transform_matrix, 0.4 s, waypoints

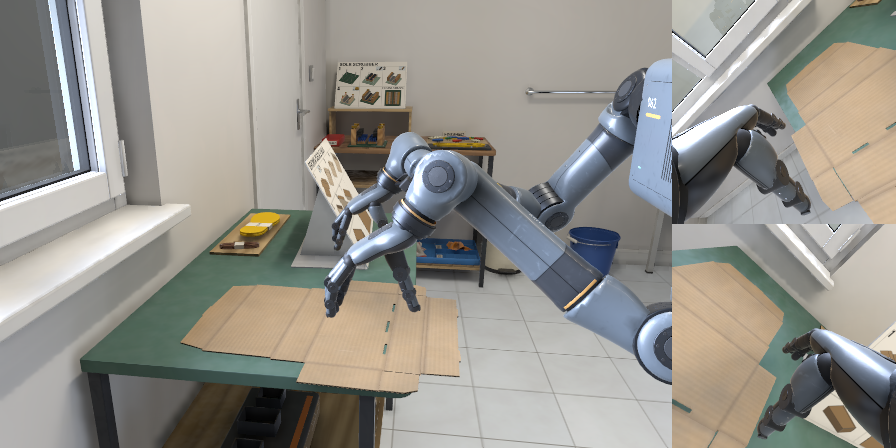R 627 -177 109, -5 -5 -100, 100 -3 -5, 96, tips 17 -13 122, 29 106 123, 6 107 125, -18 107 121. L 575 185 139, -4 4 -100, -100 2 4, 96, tips 17 13 122, 29 -106 123, 6 -107 125, -18 -107 121. Base. Camera 514 919 489, 15 -94 -29, -99 -16 -1
right matrix: 0.030 0.998 -0.051 0.627 0.998 -0.033 -0.049 -0.177 -0.051 -0.050 -0.997 0.109; gripper: 0.096; thumb: 0.017 -0.013 0.122; index: 0.029 0.106 0.123; middle: 0.006 0.107 0.125; ring: -0.018 0.107 0.121
left matrix: -0.023 -0.999 -0.043 0.575 -0.999 0.021 0.035 0.185 -0.034 0.044 -0.998 0.139; gripper: 0.096; thumb: 0.017 0.013 0.122; index: 0.029 -0.106 0.123; middle: 0.006 -0.107 0.125; ring: -0.018 -0.107 0.121
base: 0.000 0.000 0.000

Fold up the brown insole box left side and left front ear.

right matrix: 0.035 0.998 -0.048 0.636 0.998 -0.037 -0.047 -0.178 -0.049 -0.046 -0.998 0.058; index: 0.029 0.106 0.124
left matrix: -0.035 -0.998 -0.050 0.642 -0.998 0.032 0.051 0.176 -0.050 0.051 -0.997 0.094
base: 0.000 0.000 -0.001
